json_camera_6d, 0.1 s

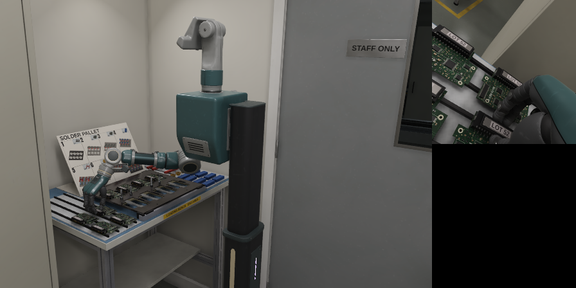R -481 264 1469, -2 97 26, -59 19 -78, 17, tips 15 28 125, 24 59 126, 6 61 125, -10 40 65, -21 40 59. Base. Camera 669, 2 -97 -26
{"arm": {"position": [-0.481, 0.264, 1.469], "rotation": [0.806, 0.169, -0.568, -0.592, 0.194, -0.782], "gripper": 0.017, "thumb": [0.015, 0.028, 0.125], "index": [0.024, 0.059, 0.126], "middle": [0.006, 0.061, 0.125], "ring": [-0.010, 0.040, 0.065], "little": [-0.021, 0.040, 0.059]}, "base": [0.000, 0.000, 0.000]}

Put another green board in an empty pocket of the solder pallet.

{"arm": {"position": [-0.481, 0.262, 1.468], "rotation": [0.806, 0.169, -0.568, -0.592, 0.194, -0.782], "gripper": 0.001, "thumb": [0.017, 0.047, 0.119], "index": [0.023, 0.050, 0.123], "middle": [0.005, 0.052, 0.122], "ring": [-0.010, 0.040, 0.063], "little": [-0.021, 0.040, 0.056]}, "base": [0.000, 0.000, 0.000]}
